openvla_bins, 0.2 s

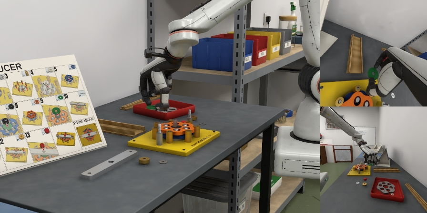R -21 5 1743, -2 97 24, -51 -22 83, 26, tips 24 33 155, 24 96 157, 9 64 89, -14 61 80, -31 59 72. Base. Camera 501, 0 -97 -24

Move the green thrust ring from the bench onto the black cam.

148 130 97 128 128 128 19 128 128 128 128 128 128 128 128 128 128 128 128 128 128 128 128 128 128
